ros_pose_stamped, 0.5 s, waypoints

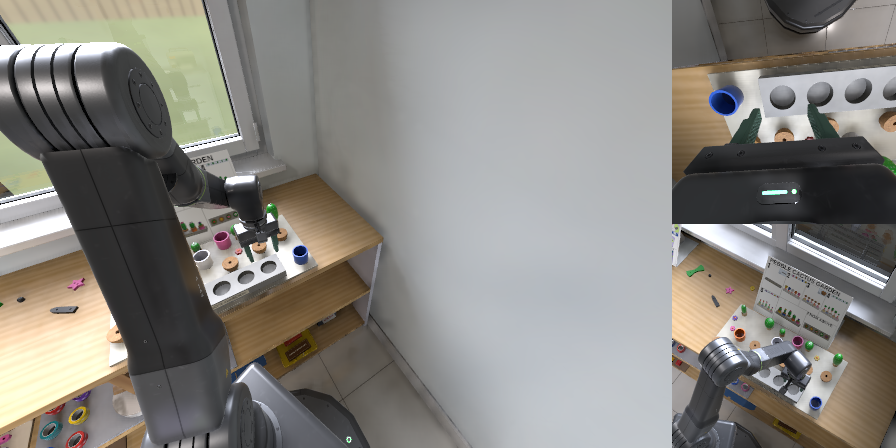R 346 -341 118, 0 1 -100, 38 93 1, 67. Base. Camera -121 -68 702, 43 -59 -69, -81 -59 0
pose: {position: {x: 0.3464, y: -0.3406, z: 0.1184}, orientation: {x: 0.191, y: 0.982, z: 0.005, w: 0.001}}
gripper: {position: 0.0667}
base: {forward: 0.0000, left: 0.0000, turn_left: 0.000}

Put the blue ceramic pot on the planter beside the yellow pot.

pose: {position: {x: 0.3028, y: -0.4469, z: 0.0801}, orientation: {x: 0.191, y: 0.982, z: 0.001, w: 0.000}}
